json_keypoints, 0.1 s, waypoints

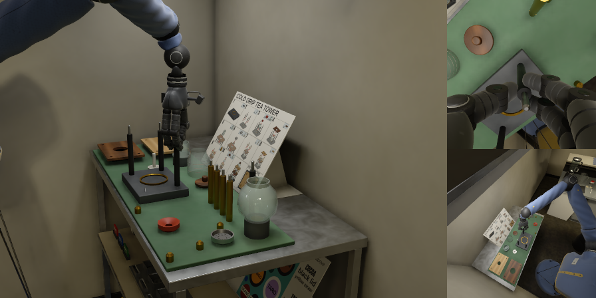R 717 -126 182, -3 -3 -100, -57 -82 4, 3, tips 0 -15 176, 15 11 178, -15 10 178. Base. Camera 482 -1605 643, 24 92 -31, 97 -25 1
{"arm": {"points": [720.2, -121.8, 301.7, 723.3, -116.2, 181.4, 710.5, -134.9, 182.3], "thumb": [0.0, -14.8, 176.1], "index": [15.2, 10.6, 177.6], "middle": [-15.2, 10.1, 178.0]}, "base": [0.0, 0.0, 0.000]}

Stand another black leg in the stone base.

{"arm": {"points": [721.9, -124.7, 301.8, 726.1, -121.4, 181.5, 709.5, -134.1, 182.4], "thumb": [0.0, -2.6, 171.2], "index": [15.2, 2.2, 173.9], "middle": [-15.2, 0.4, 174.2]}, "base": [-0.2, 0.7, 0.001]}
